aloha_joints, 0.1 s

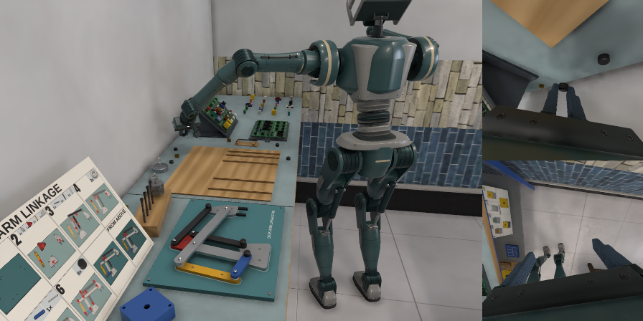R joints 89 43 -76 80 -93 103 -143, 537 -265 241, 0 0 -100, 0 -100 0, 110. L joints 55 103 -114 61 22 34 -102, 237 780 62, 67 16 -73, -23 97 0, 17. Torso joints 428. Base. Camera -1372 794 652, 89 -16 -42, -18 -98 -1
[0.962, 1.796, -1.995, 1.062, 0.376, 0.602, -1.775, 0.15, 1.545, 0.744, -1.318, 1.396, -1.631, 1.799, -2.499, 1.00, 0.428, 0.000, 0.000, 0.000]

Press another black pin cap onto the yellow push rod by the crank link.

[1.056, 1.874, -2.106, 1.049, 0.355, 0.696, -1.814, 0.08, 1.543, 0.744, -1.319, 1.396, -1.632, 1.797, -2.499, 1.00, 0.429, 0.000, 0.000, 0.000]
